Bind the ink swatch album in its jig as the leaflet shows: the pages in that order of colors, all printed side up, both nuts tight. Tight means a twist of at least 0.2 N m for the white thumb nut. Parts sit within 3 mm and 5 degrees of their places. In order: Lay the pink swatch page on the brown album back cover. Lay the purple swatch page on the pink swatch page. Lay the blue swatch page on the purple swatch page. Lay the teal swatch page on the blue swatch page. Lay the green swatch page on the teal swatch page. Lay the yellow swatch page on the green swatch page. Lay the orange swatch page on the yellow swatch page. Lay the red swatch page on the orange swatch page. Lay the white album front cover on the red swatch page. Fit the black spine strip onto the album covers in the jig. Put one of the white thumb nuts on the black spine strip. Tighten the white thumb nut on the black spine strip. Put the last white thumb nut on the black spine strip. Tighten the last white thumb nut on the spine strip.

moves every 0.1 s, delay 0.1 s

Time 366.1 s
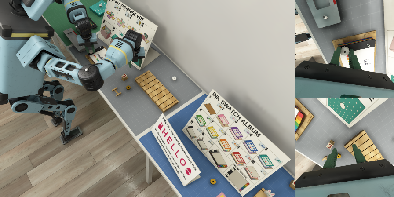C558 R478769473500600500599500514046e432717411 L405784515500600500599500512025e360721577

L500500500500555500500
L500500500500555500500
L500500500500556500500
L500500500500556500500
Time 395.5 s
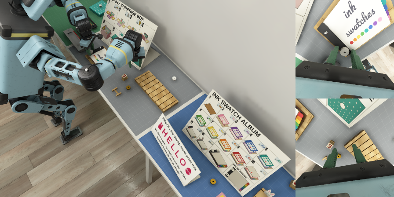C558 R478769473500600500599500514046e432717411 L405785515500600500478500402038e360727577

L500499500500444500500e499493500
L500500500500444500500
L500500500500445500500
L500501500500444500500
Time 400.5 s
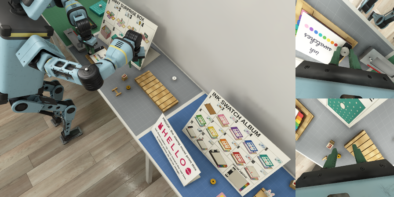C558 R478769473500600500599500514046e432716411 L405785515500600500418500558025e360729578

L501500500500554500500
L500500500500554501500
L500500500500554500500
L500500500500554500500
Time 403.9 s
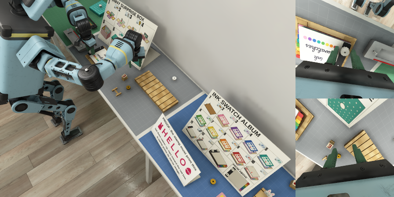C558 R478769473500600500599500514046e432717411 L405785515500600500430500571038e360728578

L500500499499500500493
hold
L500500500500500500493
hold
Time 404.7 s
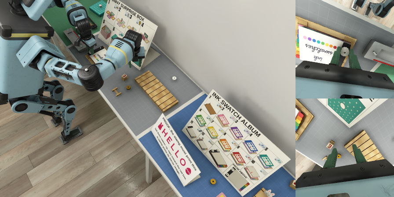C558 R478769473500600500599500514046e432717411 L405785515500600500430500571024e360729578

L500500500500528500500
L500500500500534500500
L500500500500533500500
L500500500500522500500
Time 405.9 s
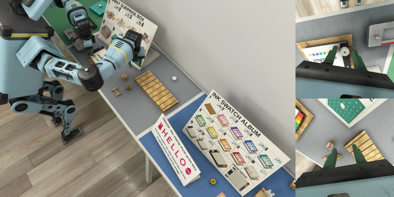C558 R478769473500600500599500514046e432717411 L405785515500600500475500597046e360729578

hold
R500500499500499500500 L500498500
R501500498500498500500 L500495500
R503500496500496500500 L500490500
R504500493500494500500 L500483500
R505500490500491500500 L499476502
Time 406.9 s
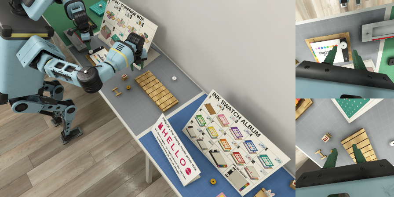C558 R482769467500600500594500533046e431718409 L404771517500600500475500597046e359722580

R509501485500485500500 L480480524
R509500485500485499500 L478486528
R508500484500485499500 L477491529
R509501484500485500500 L476494530
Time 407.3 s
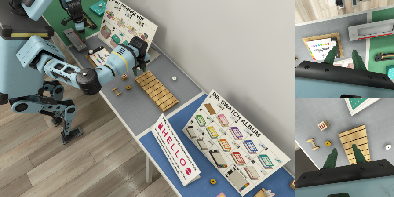C558 R485769460500600500584500554046e430719407 L396762526501600500475500597046e353718590

R509501484499485500500 L477496530e478497529
R509501484499485500500 L477497529
R509500484500485500500e499504497 L476498529
R509501484500485500500 L476500530
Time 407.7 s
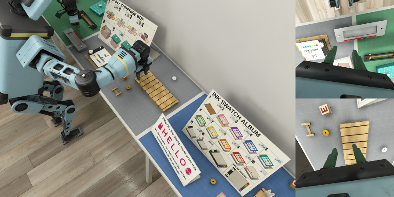C558 R489770453500600500570500571046e429719405 L385759539501600500475500597046e344717603

R510500484500484500500 L476500531
R510500484500484500500 L476500530
R509501484500485500500 L476500529
R509501485500486500500 L477500529
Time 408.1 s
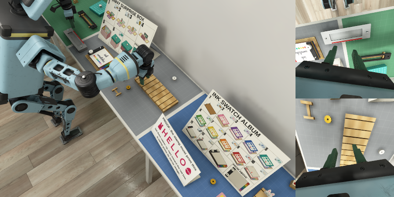C558 R493770446500600500552500586046e429720404 L375759552501600500475500597046e332719615

R509501485500486500500 L478501529e467501520
R509501487499487500500 L480501526
R507501489499489499500 L483501521
R505501492500492499500 L487501515
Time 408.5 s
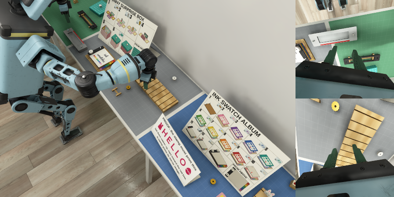C558 R497770440500600500533500594046e429720404 L366759564501600500475500597046e318720623

R504501494500495500500 L492500509
R503500497500497500500 L496500505
hold
R500500500
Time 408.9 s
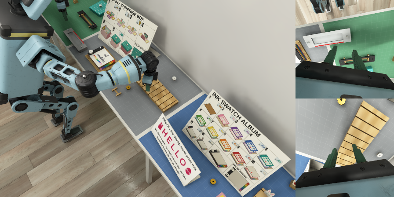C558 R499771438500600500524500597046e429720405 L362760569500600500475500597046e312721626

hold
hold
B503498503
B512491511
L501500500 B525483522
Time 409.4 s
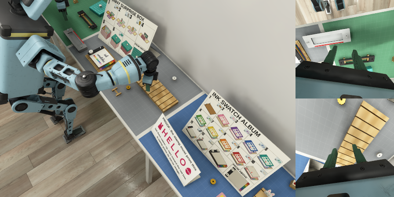C558 R499770438501600500524500597046e430720405 L361760569500600500475500597046e312721626

B535477531
B538475533
B533477530
B523484521
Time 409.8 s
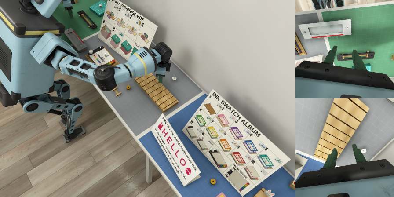C558 R519771455500600500516500599046e452720416 L371760575500600500467500594046e317721627

B511493510
hold
hold
hold
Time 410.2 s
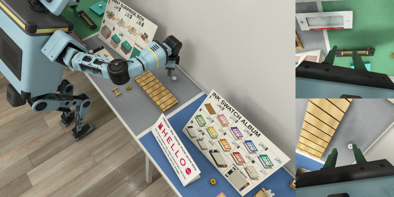C558 R528771464500600500512500599046e462720423 L375760578500600500463500593046e319721628

hold
hold
hold
hold
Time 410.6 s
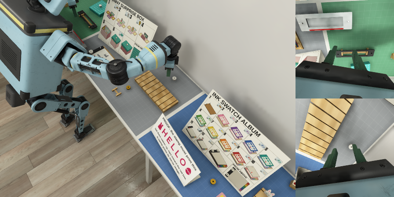C558 R527771464500600500512500599046e462720422 L375760577500600500463500593046e319721628

hold
hold
R504502502500499500500
R508504503500497500500
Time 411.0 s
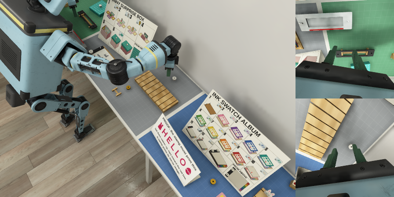C558 R527771464500600500512500599046e462720422 L375760577500600500463500593046e319721628

R513508505500494500500
R517512507500492500500
R518516507500491500500
R515518506500491500500
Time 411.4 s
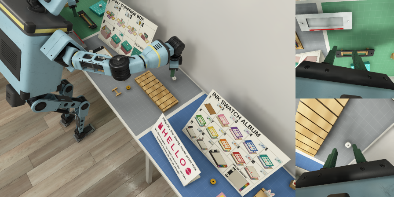C558 R533775466500600500503500600046e464720429 L375760577500600500463500593046e319721628

R511520504500491499500
R508520503500491499500
R504516501500493500500
R502512501500495500500
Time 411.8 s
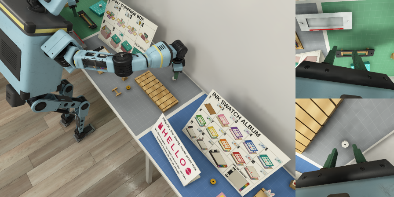C558 R538783468500600500489500599046e467722436 L375760577500600500463500593046e319721628

R501506500
R500502500
hold
hold
R500504500500498500494
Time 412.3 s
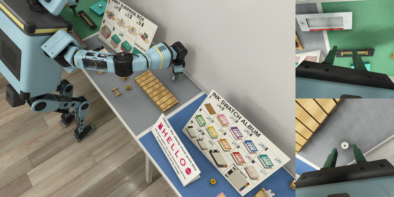C558 R538785468501600500486500599046e467723437 L375760577500600500463500593046e319721628

R500508500500495500500
R500513500500493500500
R500515501500492500500
R500514501500493500500
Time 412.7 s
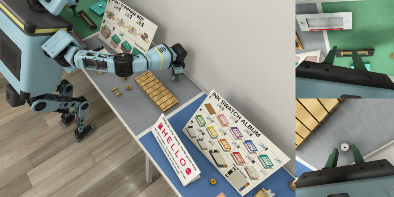C558 R538789468500600500479500598040e468724437 L375760577500600500463500593046e319721628

R500510501500495500500
R500506500500497500503
R500502500
hold
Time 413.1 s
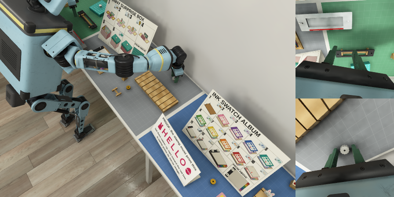C558 R538793468500600500472500596043e468726438 L375760577500600500463500593046e319721628

R500499501500500500496
R500500500
R500500500
hold
hold
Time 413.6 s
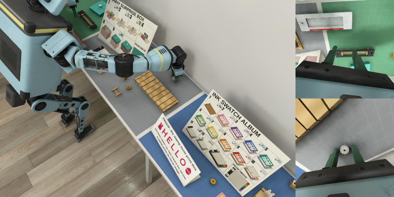C558 R538793468500600500472500596039e468726438 L375760577500600500463500593046e319721628

R500500500500500500493
hold
R500500500500500500493
hold
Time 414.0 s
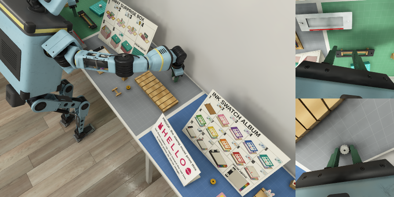C558 R538793468500600500472500596026e468726438 L375760577500600500463500593046e319721628

R500500500500500500493
hold
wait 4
R500497500
R499493500
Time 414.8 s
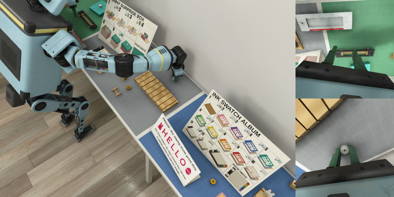C558 R538793468500600500472500596024e468726438 L375760577500600500463500593046e319721628

R498487499
R496481497
R489477495e494495481
R481475492
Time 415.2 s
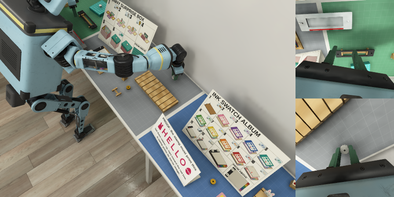C558 R537788468500600500472500596024e467723436 L375760577500600500463500593046e319721628

R472476491500496500500
R464479493500491500500
R459485495500487501500
R457489498500484501500
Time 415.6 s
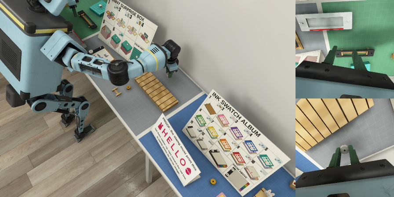C558 R526778465501600500467500594024e461723421 L375760577500600500463500593046e319721628

R456492502500482501500
R456494505500481501500
R456495507500481501500
R456496509500481501500
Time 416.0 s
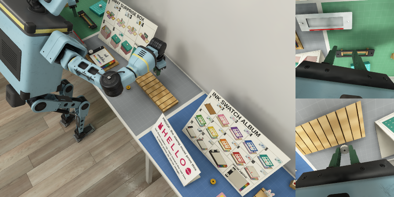C558 R507774465501600501444500583024e454727409 L375760577500600500463500593046e319721628

R456497512500482501500
R457498515500482501500
R458498517499481502500
R459499519499481501500
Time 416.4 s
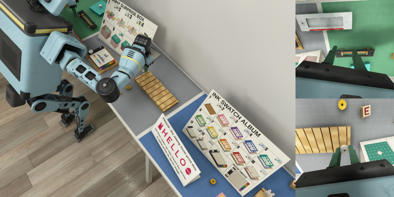C558 R489772470501600501424501565024e450731404 L375760577500600500463500593046e319721628

R460499521500482501500
R461500522500482501500
R462500523500482501500
R462500524500482501500
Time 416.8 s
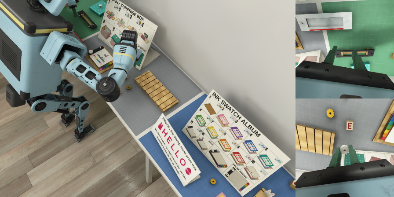C558 R472772478501600500409501542024e451730405 L375760577500600500463500593046e319721628

R462500525500482501500
R463500527501482501500e514485521
R465500528501482501500
R465501528500482501500
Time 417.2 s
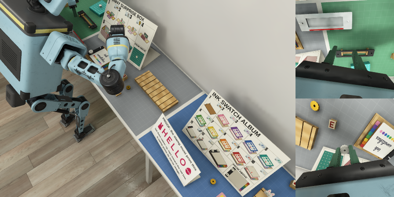C558 R455771489501600500401501516024e456724412 L375760577500600500463500593046e319721628

R466501529500482500500
R467502529500482501500e515481539
R468502530501482501500
R468502532501482501500
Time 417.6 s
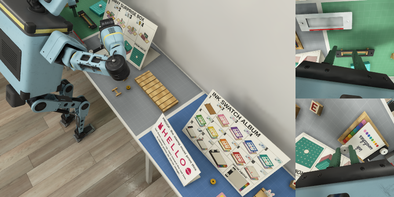C558 R441772501500600500401500490024e463715427 L375760577500600500463500593046e319721628

R470502532500482500500e509484551
R471503532500482500500
R474504529501484501500
R478505526501487501500
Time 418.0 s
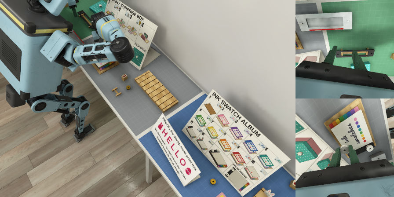C558 R428773514500600500407500463024e467707449 L375760577500600500463500593046e319722628

R483505521501491500500
R487505517500495500500
R492505511
R496505506e501504510
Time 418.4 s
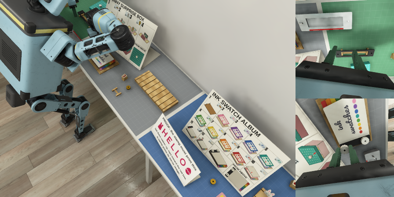C558 R420775524500600500413500450024e466704464 L375760577500600500463500593046e319721628

R499503502
hold
hold
hold
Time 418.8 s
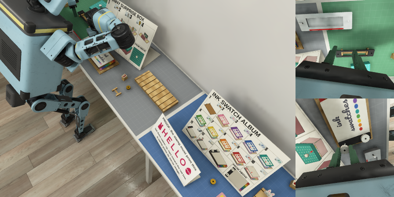C558 R419777525500600500413500450024e466705467 L375760577500600500463500593046e319721628

R499504500
R499508501
R499510501
R500510500
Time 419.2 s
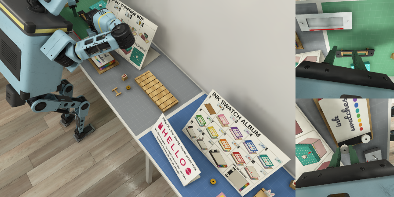C558 R419779526500600500413500450024e466706467 L375760577500600500463500593046e319721628

R500509499
R500506500
R499503500
hold
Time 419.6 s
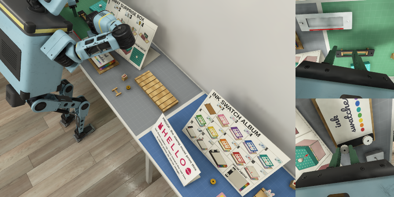C558 R419782526500600500413500450024e467708468 L375760577500600500463500593046e319721628

R500500500
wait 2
R500502500
R501503500
R501504500
R500505500
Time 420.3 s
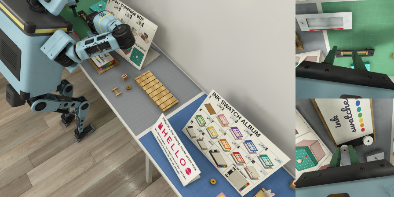C558 R419783525500600500413500450024e467708469 L375760577500600500463500593046e319721628

hold
hold
hold
R500501500
R500502500500503501500
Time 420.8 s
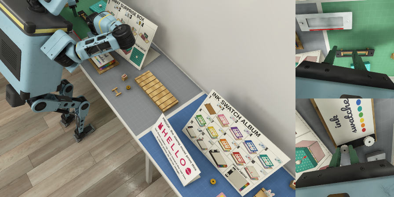C558 R419784525500600500413500450024e467708469 L375760577500600500463500593046e319721628

R500502500500522501500e500502500
R500502500500544500500
R500502500500554500500e499499502
R500502500500556501500
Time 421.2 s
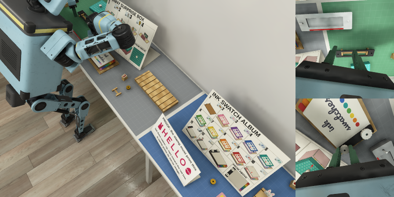C558 R419784526500600501400500490024e467708469 L375760577500600500463500593046e319721628

R500502500500556501500
R499502500500557500500e499497502
R499502500500556500500
R499502500500556500500
